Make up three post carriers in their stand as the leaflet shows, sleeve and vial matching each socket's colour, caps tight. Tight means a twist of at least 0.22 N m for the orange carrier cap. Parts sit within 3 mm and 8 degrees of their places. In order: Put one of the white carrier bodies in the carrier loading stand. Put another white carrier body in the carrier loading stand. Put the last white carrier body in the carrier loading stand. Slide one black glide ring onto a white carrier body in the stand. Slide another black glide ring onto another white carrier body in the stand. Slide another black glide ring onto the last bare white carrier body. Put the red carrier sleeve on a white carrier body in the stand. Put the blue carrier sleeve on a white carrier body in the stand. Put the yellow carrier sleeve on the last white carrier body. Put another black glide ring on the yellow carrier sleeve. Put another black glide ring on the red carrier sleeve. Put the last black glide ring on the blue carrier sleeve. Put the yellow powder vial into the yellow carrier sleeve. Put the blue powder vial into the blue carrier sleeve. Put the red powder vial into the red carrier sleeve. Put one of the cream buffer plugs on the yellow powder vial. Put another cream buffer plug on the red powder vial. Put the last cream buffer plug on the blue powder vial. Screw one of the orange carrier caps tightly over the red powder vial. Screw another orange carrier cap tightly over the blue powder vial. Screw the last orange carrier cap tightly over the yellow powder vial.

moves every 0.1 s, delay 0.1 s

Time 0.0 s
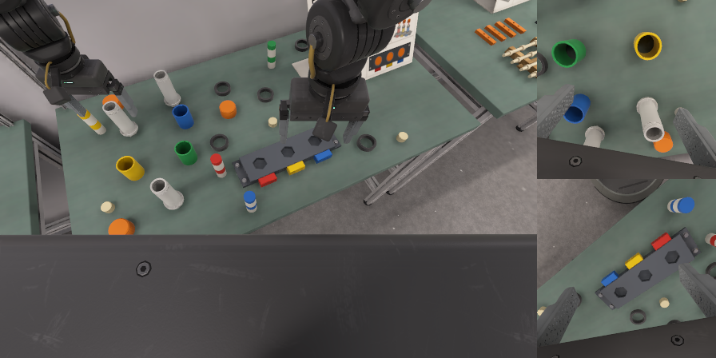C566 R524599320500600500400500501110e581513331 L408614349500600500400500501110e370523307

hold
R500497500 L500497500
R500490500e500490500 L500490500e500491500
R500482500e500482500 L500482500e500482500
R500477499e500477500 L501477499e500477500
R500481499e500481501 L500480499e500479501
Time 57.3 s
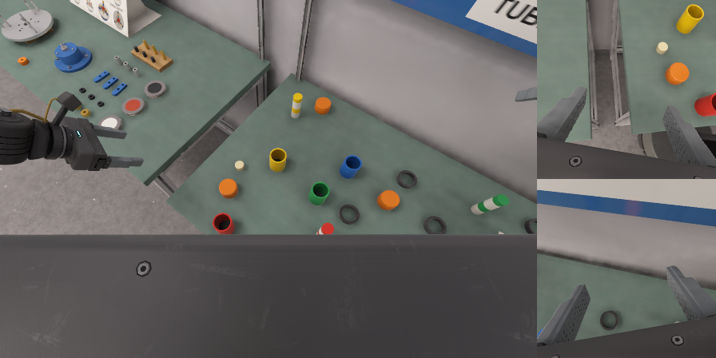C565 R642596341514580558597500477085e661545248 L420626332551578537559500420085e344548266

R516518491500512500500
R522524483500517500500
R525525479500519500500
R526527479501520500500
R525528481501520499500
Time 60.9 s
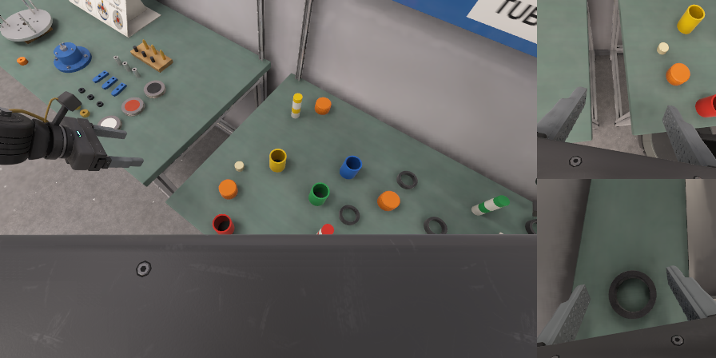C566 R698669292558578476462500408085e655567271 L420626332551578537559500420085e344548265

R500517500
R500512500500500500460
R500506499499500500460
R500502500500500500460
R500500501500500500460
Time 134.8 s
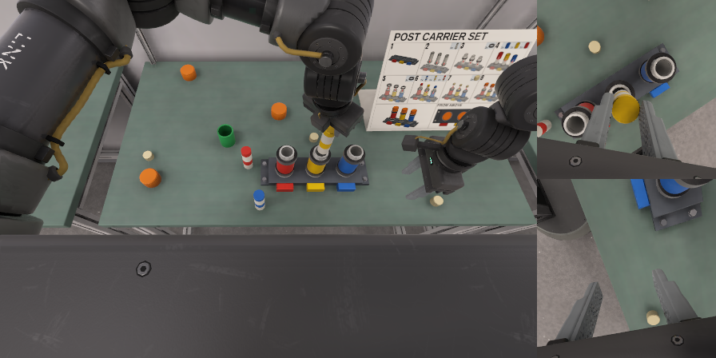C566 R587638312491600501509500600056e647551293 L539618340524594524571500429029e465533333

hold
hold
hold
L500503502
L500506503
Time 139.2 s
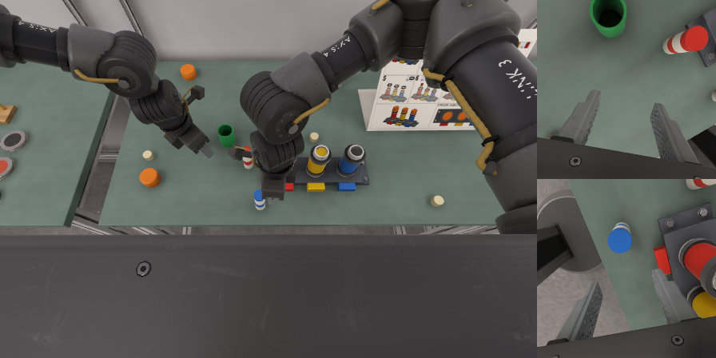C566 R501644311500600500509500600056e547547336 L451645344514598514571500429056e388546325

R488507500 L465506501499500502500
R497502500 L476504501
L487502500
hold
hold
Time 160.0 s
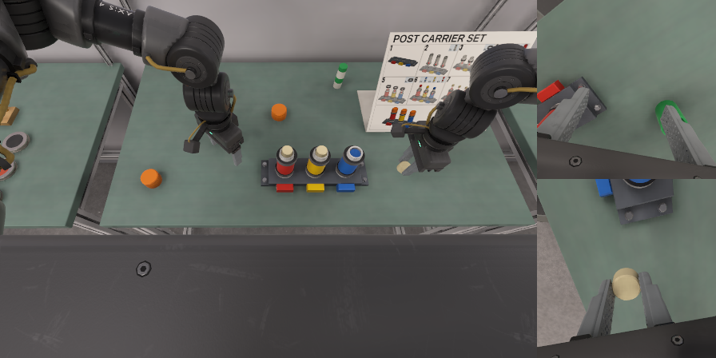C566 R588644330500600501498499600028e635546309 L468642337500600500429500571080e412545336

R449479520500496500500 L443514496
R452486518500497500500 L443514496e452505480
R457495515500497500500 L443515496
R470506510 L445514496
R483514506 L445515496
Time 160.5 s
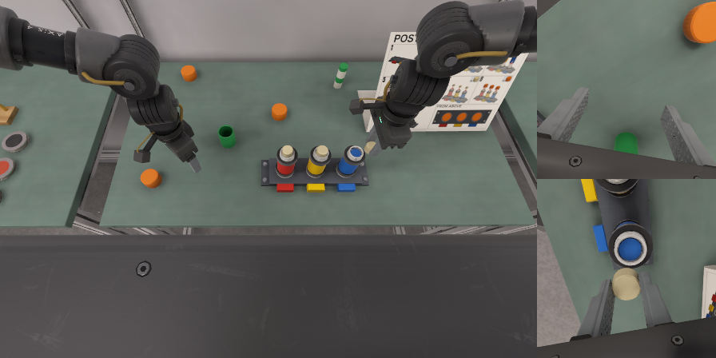C566 R565636339500600500492500600028e616542324 L440649336500600500429500571080e387548325

R494512503500499501500 L445517496
L448520496e463507471
R501501500 L454524496
L462526498
L475526499e486521484
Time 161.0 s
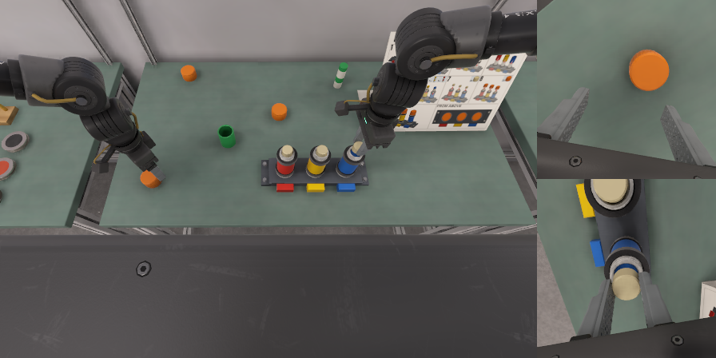C566 R562640340499600500491500600028e615544325 L415659334500600500429500571080e371553312

L487523499e492521489
L495514499e497512495
L499505500
hold
hold
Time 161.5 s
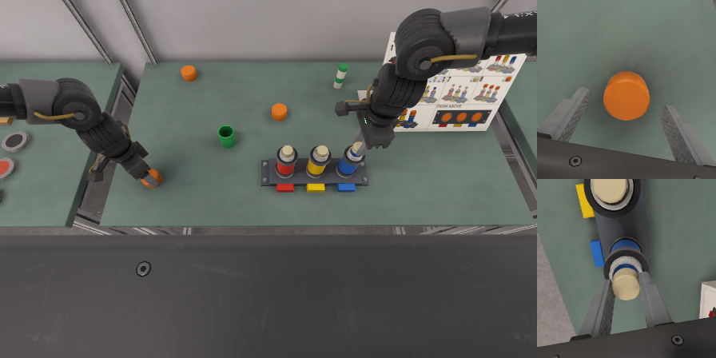C566 R562640340500600500491500600028e615545325 L410667334500600500429500571080e369559309

L500500500
R500501500 L500503501
R500503499 L500507501
R501506499 L501513501
R501507500 L501518501
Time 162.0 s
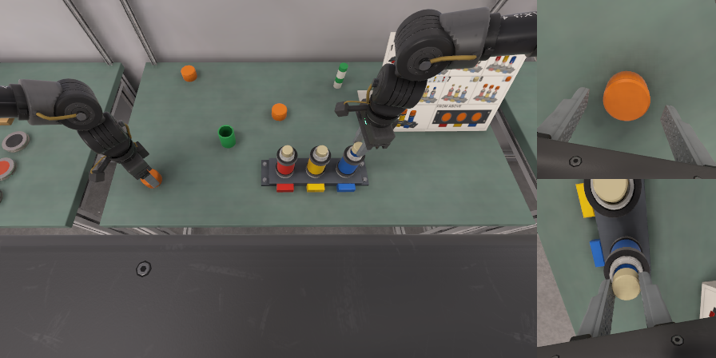C566 R562641340500600500491500600028e615546325 L410669334500600500429500571080e370560310

R501507500 L501519500
R500506500 L500516500
R499505499500500500515 L500511500501500500460
R500503500 L500505500501500500460
L500502499500500500460
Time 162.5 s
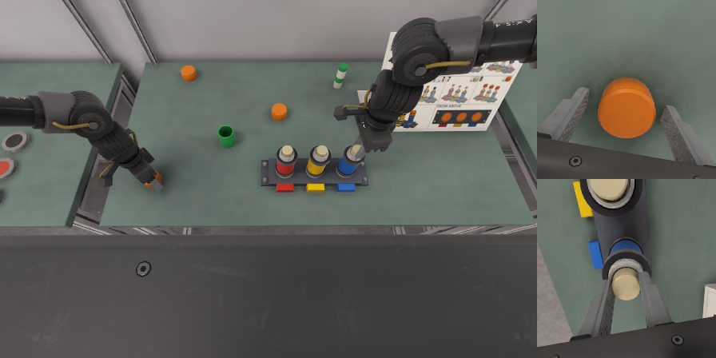C566 R562644340499600500491500600036e614548325 L410677334500600500429500571070e371565310

R500500500 L500500500500500500460
L500500500500500500490
L500500500500500500490
R500500500 L500500500500500500490
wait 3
R499490501 L502488500
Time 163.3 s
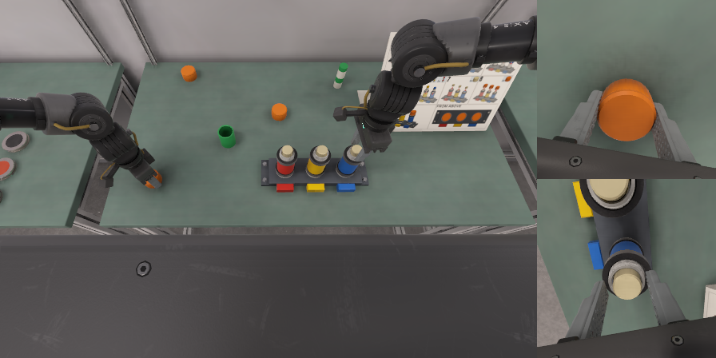C566 R562644340500600500491500600043e614548325 L410677334500600500429500571053e371565310

R496481503500499500500 L507477499
R483481511500496500500 L519469497
R470488519500494499500e468489516 L533468493e511484514
R459495527500492499500e455493521 L545472492e522486523
R454500531500491500500e450497520 L551479492e532492528
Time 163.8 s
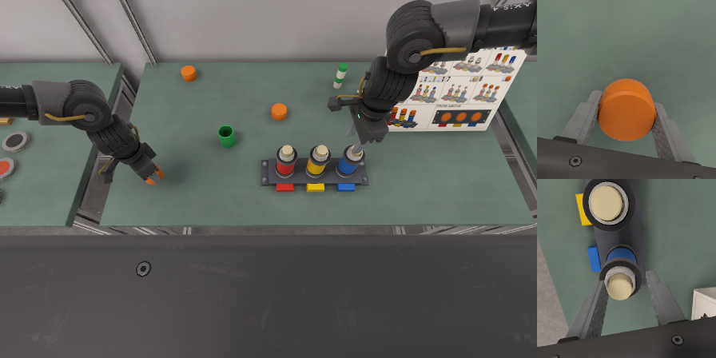C565 R554638346500600501485499599043e604542331 L419664333500600501429499571053e375558315

R453504533500490500500 L554485491e537497529
R454507532500490500537 L556487491e542500529
R456516529500490500500 L557488489e545501528
R460525525501491500500 L557488489e550499527
R470534520501491500500 L557488489e554498525
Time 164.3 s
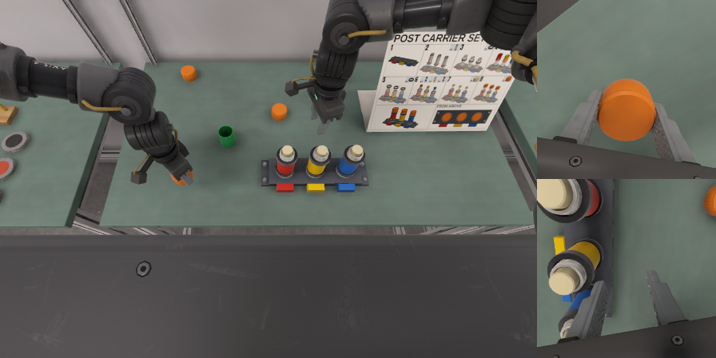C566 R532642361500600499469501595053e578547337 L446657328500600501429499571053e396558329

R481538514501492500500 L557488490e555497522
R491535507501493500500 L557488490e556498518
R497528502501495500500 L557488490e558498514
R500516500 L553489490e555498510
L548490491e548496507
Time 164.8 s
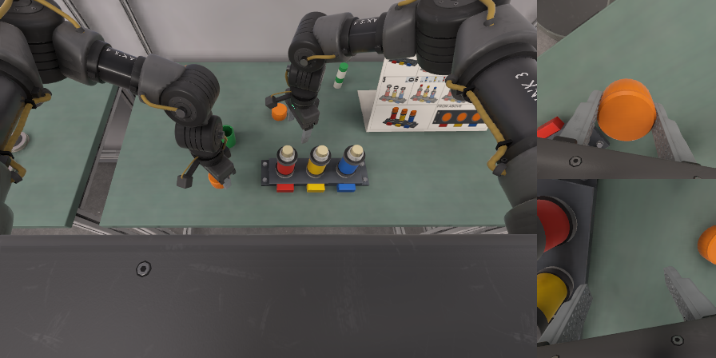C566 R524658366501600500458500591080e567557337 L474652322500600500429500571053e424557337

L536493493e537495504
L526494495500500499500
R500500500 L514497497
hold
L500500500
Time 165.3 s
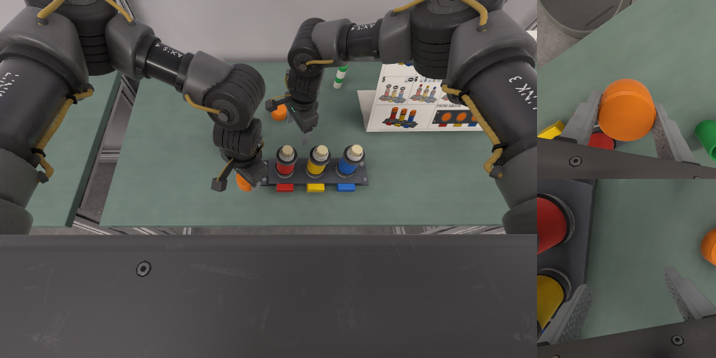C566 R524659366501600500458500591080e567557337 L488649320500600500429500571053e436555338

hold
hold
B504500500
B516500500
L500500501 B531500500
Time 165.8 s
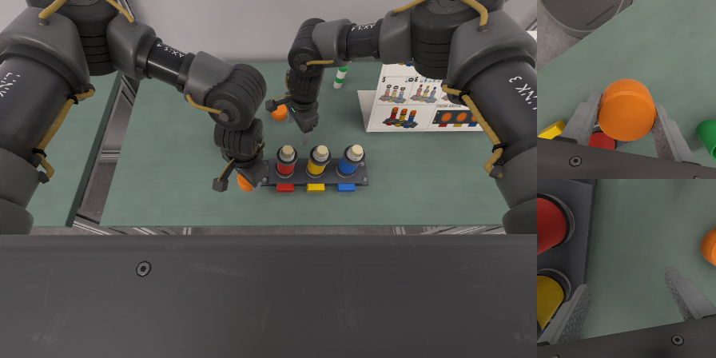C565 R524658366501600501458500591080e567557340 L488648320500600501429500571053e436555340

B543500499
B548500499
B544500499
B533500500
B516500500
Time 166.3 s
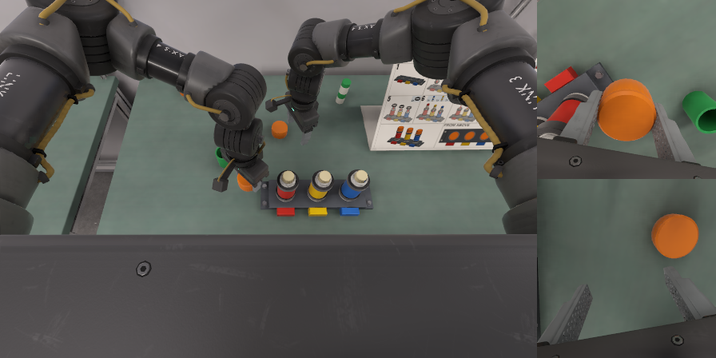C566 R524660365501600500458501591080e567557336 L488649319500600499429501571053e436555336

hold
hold
hold
hold
hold
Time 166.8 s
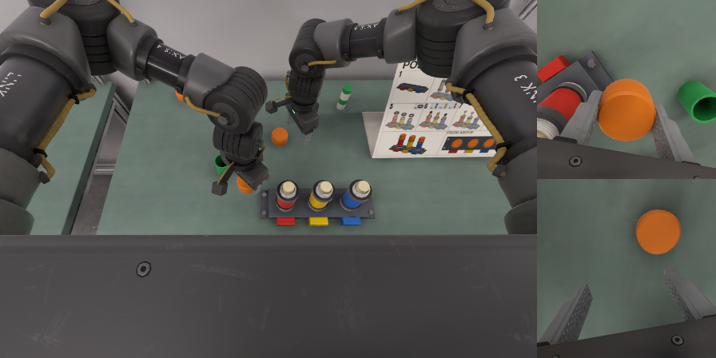C565 R524658365501600501458499591080e568557339 L488648319500600501429500571053e436555339

hold
hold
hold
hold
hold
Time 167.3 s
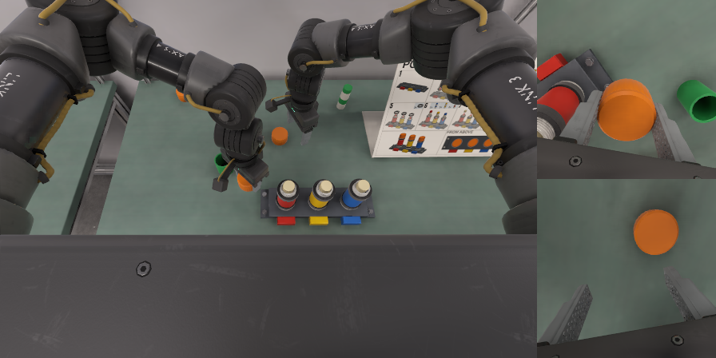C566 R524659365501600500458500591080e567557336 L488649319500600500429500571053e436555337

L502490498e505486501
L505482501e509472502
L514475500e517469502
L525474495e525476499
L537476491e536481497
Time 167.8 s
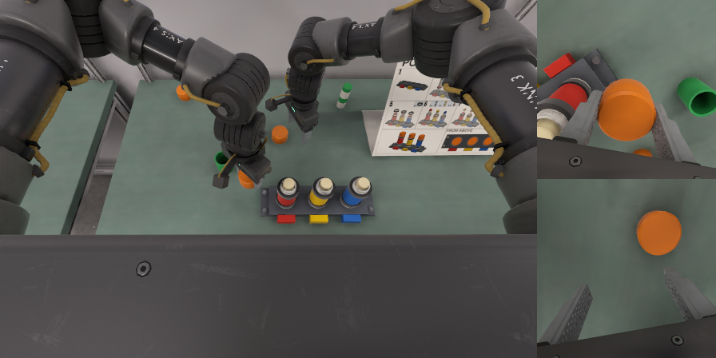C566 R524658365501600500458500591080e568556336 L492641319501600500429500571053e442544337

L542485488
L542490490
L536495494
L528501496
L519504496
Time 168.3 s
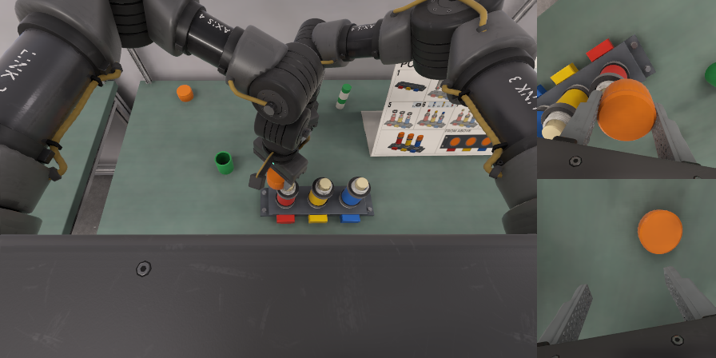C566 R524659366501600500458500591080e567557337 L510635315500600500429500571053e460543335

L510503497
L504501498
hold
hold
hold
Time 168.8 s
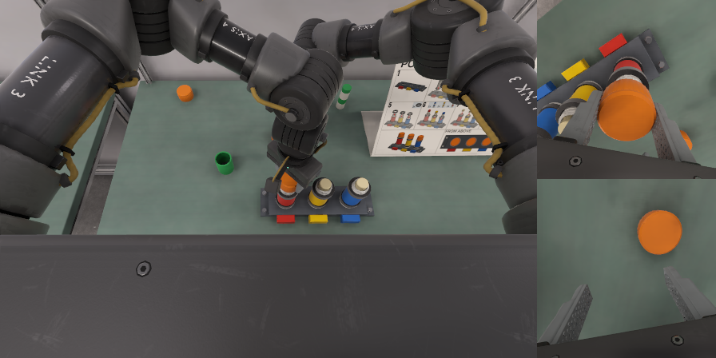C566 R524659366501600501458500591080e567557338 L515637314500600500429500571053e463544335

hold
L500500501
L500501503
L500504503
L499506502
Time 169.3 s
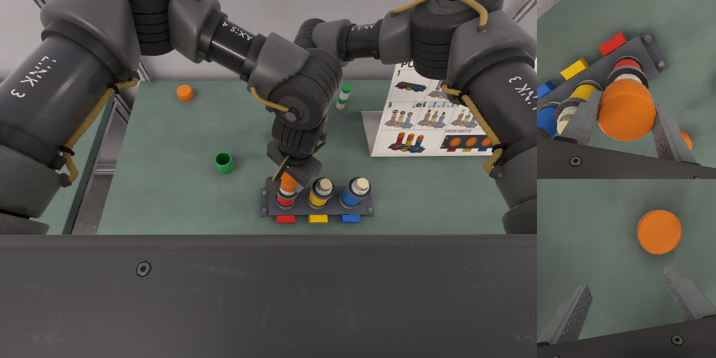C566 R524659366501600501458500591080e567557338 L515637315500600500429500571053e463544335

L499509500
R500500500 L500510500
L500511499
L500509500
L500509499
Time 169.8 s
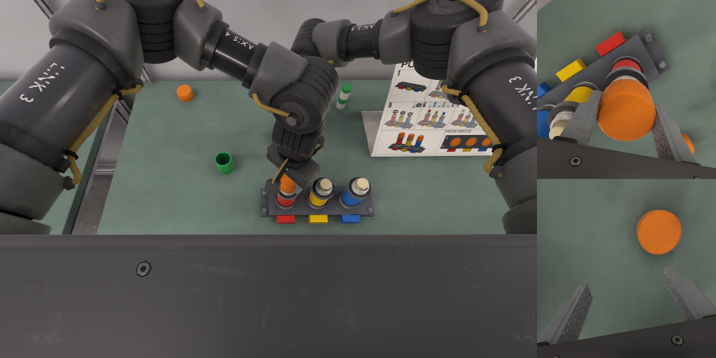C566 R524659366501600500458500591080e567557337 L514642315500600500429500571053e463548335

L500509500
L500507500
L500505500
hold
hold
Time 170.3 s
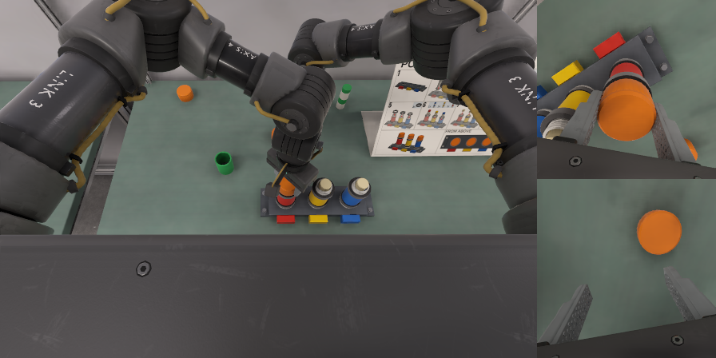C566 R524659366501600500458500591080e567557337 L514645315500600500429500571053e463550335

hold
hold
L500502500500522500500e504493499
L500502500500545500500
L500502500500558500500
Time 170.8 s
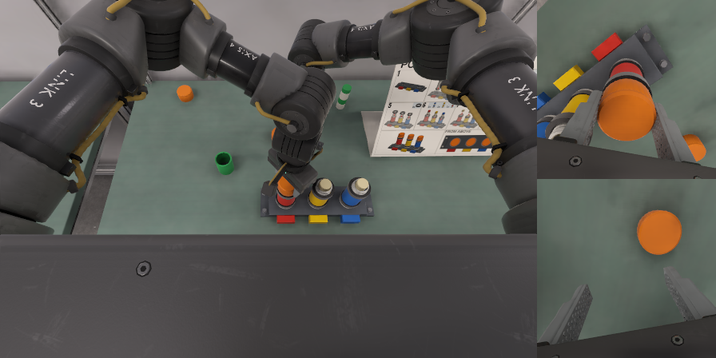C566 R524660366501600501458500591080e567558337 L515646315500600500451500587053e464549334

L500502500500559500500
L500502500500559500500e506488498
L500502500500558500500
L500502500501559500500e504498498
L500502500501559500500
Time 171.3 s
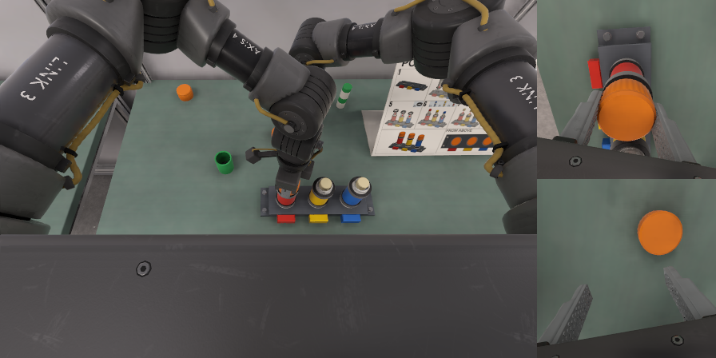C566 R524658366501600501458500591080e568556338 L515645315500600500548500588053e466542334

L500502500501559500500e502502499
L500502501501559500500e500503500
L500502501501560500500
L500502501501559500500e498504501
L500502500501559500500
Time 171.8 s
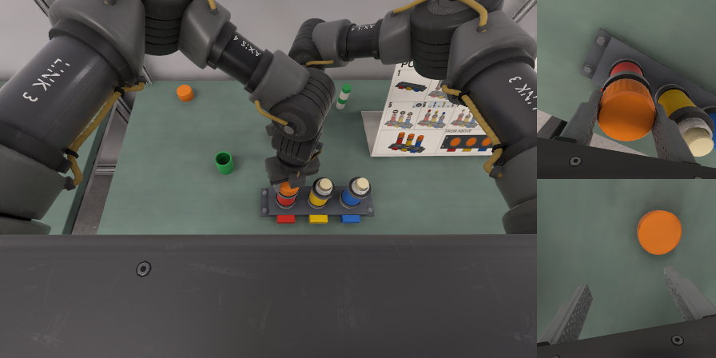C565 R524659366501600501458500591080e567557338 L515645315500600500600500506053e466543334

L500502500501558500500e499502501
L500502501501559500500e499501501
L500502501501559500500
L500502500501559500500e499502501
L500502500501558499500
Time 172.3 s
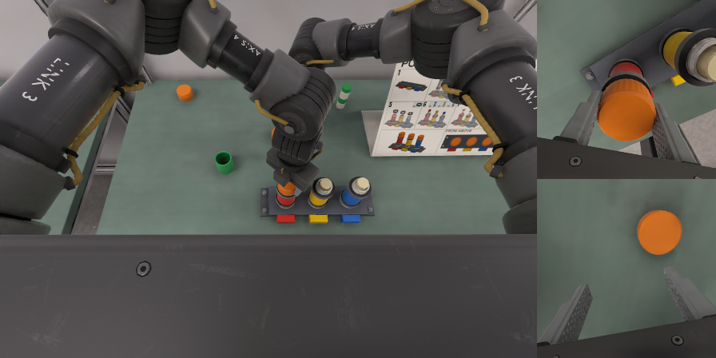C565 R524658366501600501458500591080e568557338 L514645315500600500559500419053e466543334

L501502501501559499500e500500500
L501502501500559500500e499502501
L501502500501559500500
L500502500501559499500e499504500
L500502500500560499500
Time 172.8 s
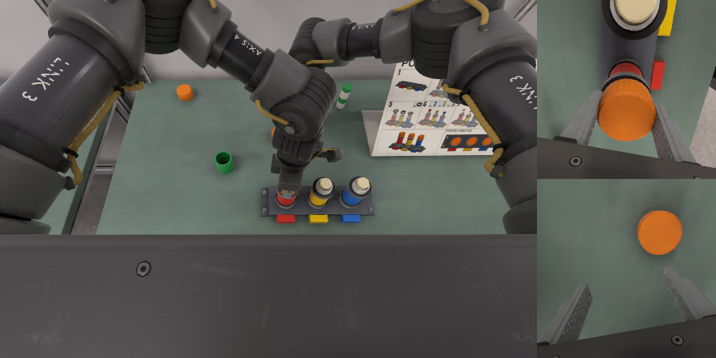C566 R524658366501600501458500591080e568557338 L514645315500600500464500407053e467543334

L500502501500559500500e499500501
L501502500500559500500e499503501
L501502500501559500500
L500502500500560500500
L500502500500555499510
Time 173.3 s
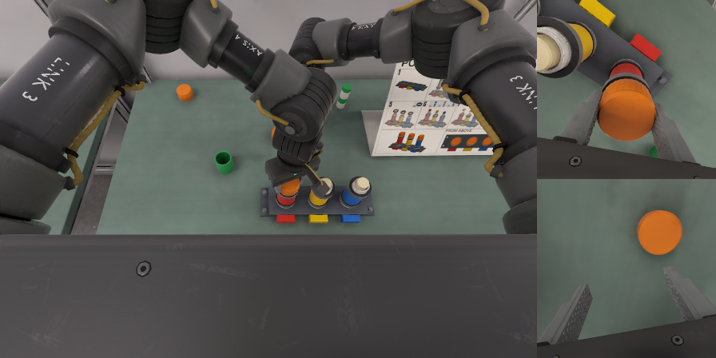C566 R524658366501600501458500591080e568557338 L515645315500600500402500481053e468541333

L500502500500537500500
L500502500500518500500
hold
L500500500
hold
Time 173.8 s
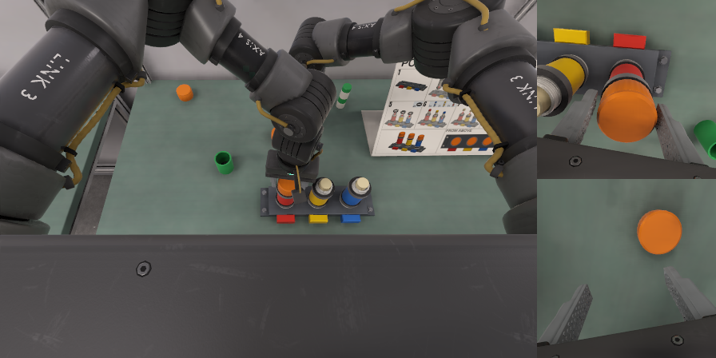C566 R524658366501600500458500591080e568557337 L514646315500600500401500515063e469539332

hold
hold
hold
L500500500500478500500
L500500500500456500500
L500500500500443499500
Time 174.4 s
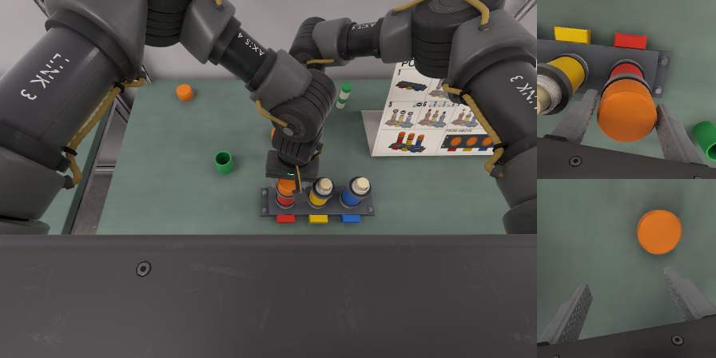C566 R524658366501600501458500591080e567557337 L514645315500600500400500497063e467541333

L500500500500441500500
L500500500500442500500
L500500500500442500500
L500500500500441500500
L500500500500442500500
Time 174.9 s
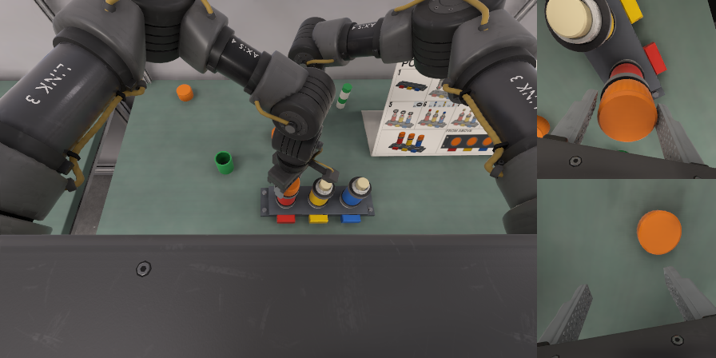C566 R524658366501600500458500591080e567557337 L514645315500600500450500414063e464548334

L500501499500443500500
L500500499500443500500
L500500500500442500500e499501500
L500500501500442500500e500497500
L500500500500442500500e500499500
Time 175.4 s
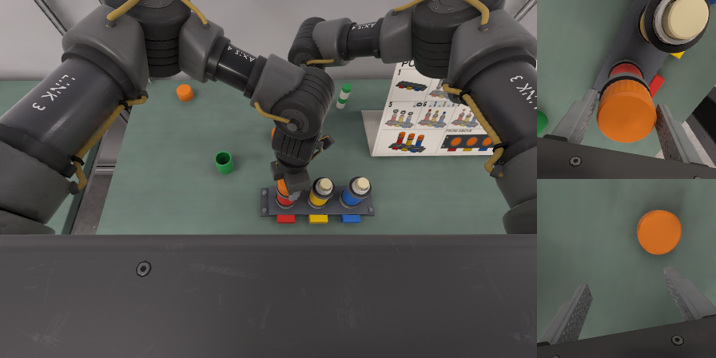C566 R524659366501600500458500591080e567557337 L515646315501600500545500411063e463552334

L500500499500441500500e501497500
L500500500500442500500
L500500500500442500500e499502500
L500500499500441500500e500498500
L499500500500441500500
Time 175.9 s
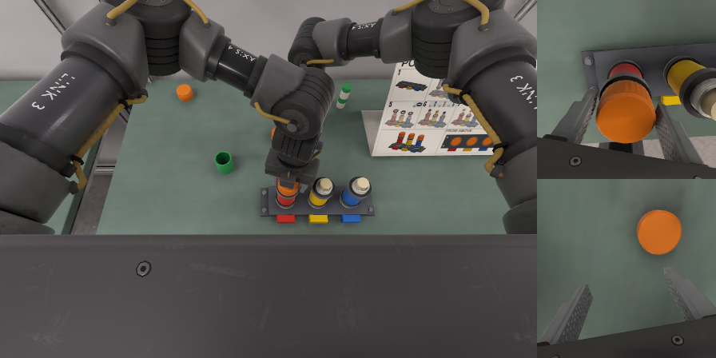C566 R524658366501600500458500591080e567557337 L515646315501600501600499491063e463552334

L500500500500442500500e503498499
L500499500500442500500e500496500
L500500500500441500500
L500501499499442500500e501499500
L500499500499442500500
